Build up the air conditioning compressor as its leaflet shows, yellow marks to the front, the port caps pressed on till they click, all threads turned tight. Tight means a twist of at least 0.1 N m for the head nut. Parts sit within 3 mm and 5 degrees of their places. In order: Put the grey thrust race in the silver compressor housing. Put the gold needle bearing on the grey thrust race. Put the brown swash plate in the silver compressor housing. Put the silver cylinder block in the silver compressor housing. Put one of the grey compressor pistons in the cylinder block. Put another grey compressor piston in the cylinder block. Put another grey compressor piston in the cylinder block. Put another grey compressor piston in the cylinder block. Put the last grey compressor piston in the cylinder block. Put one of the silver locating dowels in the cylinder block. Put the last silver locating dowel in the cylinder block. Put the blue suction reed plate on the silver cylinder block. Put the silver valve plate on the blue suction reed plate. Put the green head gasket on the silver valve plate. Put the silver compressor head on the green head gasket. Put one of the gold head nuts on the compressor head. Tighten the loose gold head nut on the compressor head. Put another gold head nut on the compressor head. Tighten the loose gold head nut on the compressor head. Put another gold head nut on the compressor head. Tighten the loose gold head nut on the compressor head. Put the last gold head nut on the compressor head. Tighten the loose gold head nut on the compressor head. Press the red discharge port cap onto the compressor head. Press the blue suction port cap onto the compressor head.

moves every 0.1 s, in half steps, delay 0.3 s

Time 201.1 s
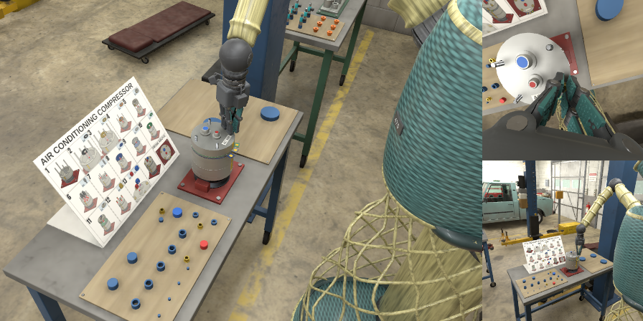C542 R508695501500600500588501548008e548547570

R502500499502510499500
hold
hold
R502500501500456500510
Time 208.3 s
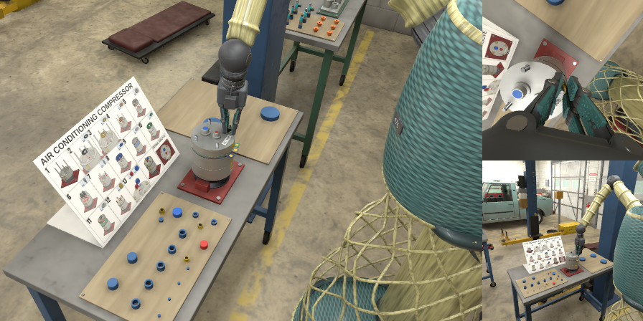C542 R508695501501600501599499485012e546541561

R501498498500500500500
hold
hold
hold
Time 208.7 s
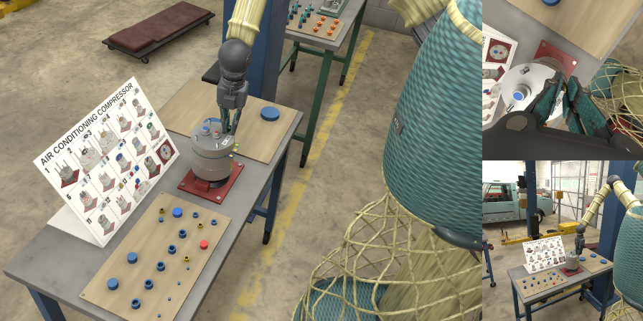C542 R509695501501600501598499483012e546541560

R500500500500500500500
hold
hold
hold
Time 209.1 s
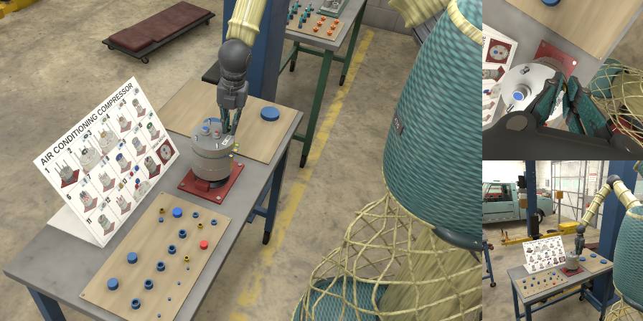C542 R509695501501600501598499482012e546541560

R500498500500492500510
R499496496498456501505
R500494494499420502500
R501494496499404502500
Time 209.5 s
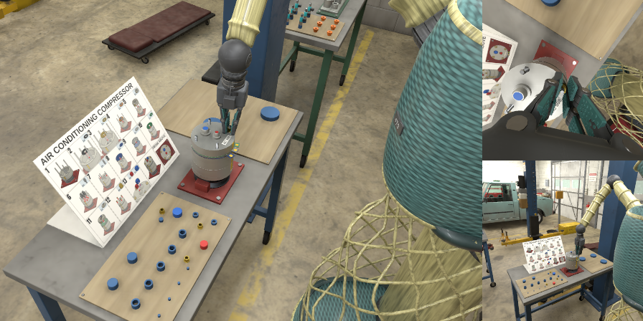C542 R508695501501600501599499485017e546541561

R501496498500400500500
R500498500501396502500
R500498500501396502500
R502498499501398502500
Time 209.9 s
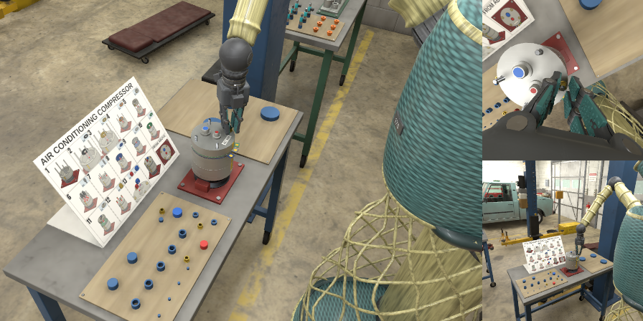C542 R509694500500600500591500542017e547544566

R500498500501400502500
R500498500501408502500
R500498500500444500500
R502500499500480500500
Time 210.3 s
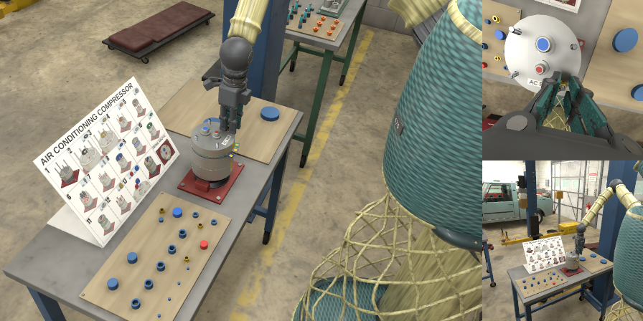C542 R509694501499600499534501594017e549549572

hold
hold
R499500498500526500483
R500500500500550500500
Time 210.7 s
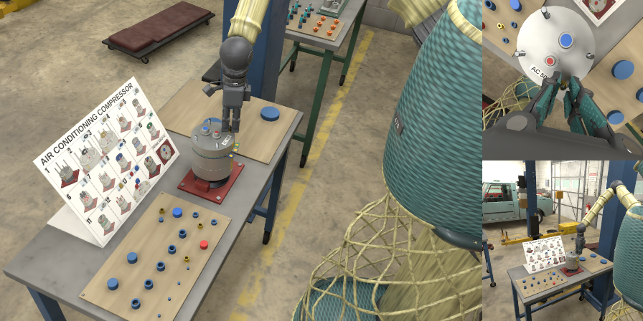C542 R509694501499600499499501600017e550551575

R500500500499558498500
R502502499499558498500
R502502499501558498500
R500502500501558498500
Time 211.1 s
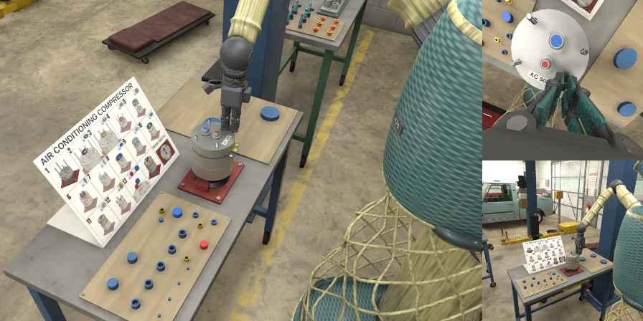C542 R508694501499600499529501596008e550549573

R500504500500558500500
R500504500500558500500
R500506500499556498500
R500506500499558498500
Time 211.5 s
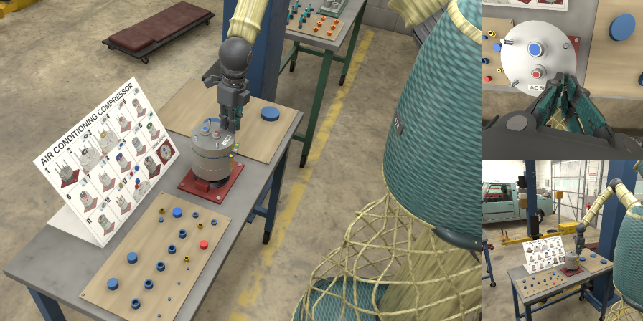C542 R508694501500600500563500578008e549548571

R500506500500558500500
R501508502500556500500
R501508502500542500500
R499500498500478500500
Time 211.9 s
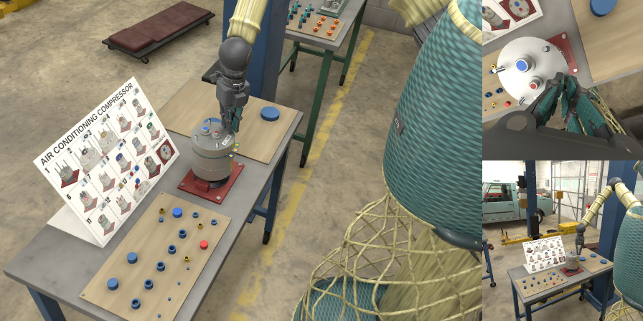C542 R508694501500600500592500539008e548544567

hold
hold
hold
hold
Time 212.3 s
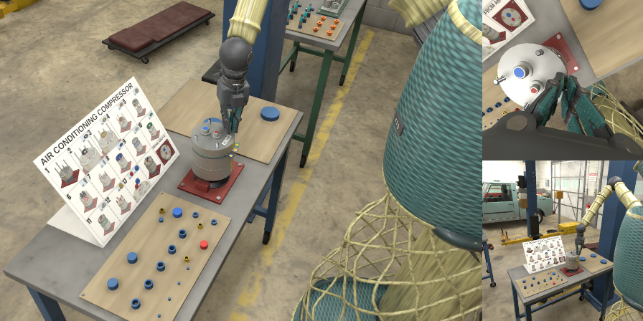C542 R508694501500600500593500537008e548544566

R499500498500514500500
R499500498502528499500
R499500498502532499500
R499500498500532500500
